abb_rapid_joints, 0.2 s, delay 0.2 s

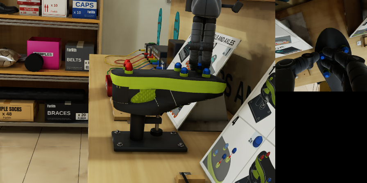R joints 148 17 -132 94 -68 52 -95, 753 -111 210, 0 0 -100, -33 -95 0, 5, tips 0 -15 176, 15 12 178, -15 11 178. Torso joints 327. Base. Camera 473 -968 359, 14 96 -26, 99 -13 7
MoveAbsJ [147.9,17.3,-132.4,93.7,-68.1,52.4,-95.4], vmax, fine, tool0;
g_MoveTo 4.6;
Set_thumb [0.0,-15.3,176.1];
Set_index [15.2,12.4,177.6];
Set_middle [-15.2,11.3,178.0];
Set_torso [326.9];
Set_base [0.0,0.0,0.0];

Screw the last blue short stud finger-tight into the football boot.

MoveAbsJ [144.2,19.6,-126.0,92.3,-76.0,48.9,-51.7], vmax, fine, tool0;
g_MoveTo 0.0;
Set_thumb [0.0,-8.5,173.6];
Set_index [15.2,8.8,176.3];
Set_middle [-15.2,5.9,175.8];
